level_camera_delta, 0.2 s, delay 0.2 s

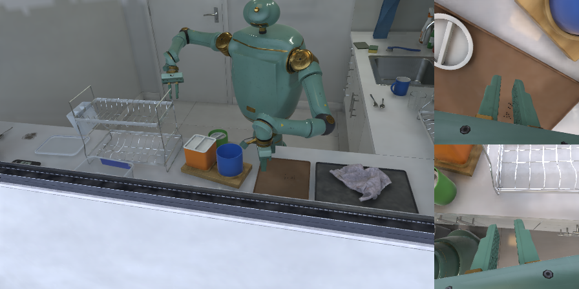R -285 778 1578, 1 81 -58, -100 0 -2, 22. L 131 884 1081, 0 100 1, -1 -1 100, 17. Base. Camera 994, -4 57 82, 100 7 0

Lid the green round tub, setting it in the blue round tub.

R500500500 L497531418499520500500 B500500500
